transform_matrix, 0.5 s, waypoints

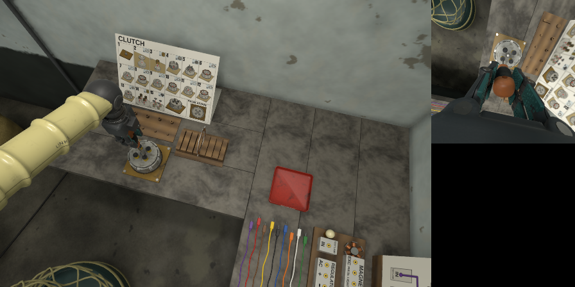R 773 -180 276, 1 0 -100, 99 15 1, 31. Base. Camera 543 -581 1071, 37 17 -91, 41 -91 0
matrix: -0.152 0.988 0.012 0.773 0.988 0.152 0.005 -0.180 0.003 0.012 -1.000 0.276; gripper: 0.031
base: 0.000 0.000 0.000

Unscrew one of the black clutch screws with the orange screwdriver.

matrix: 0.007 1.000 0.014 0.771 1.000 -0.007 0.000 -0.181 0.000 0.014 -1.000 0.266; gripper: 0.000
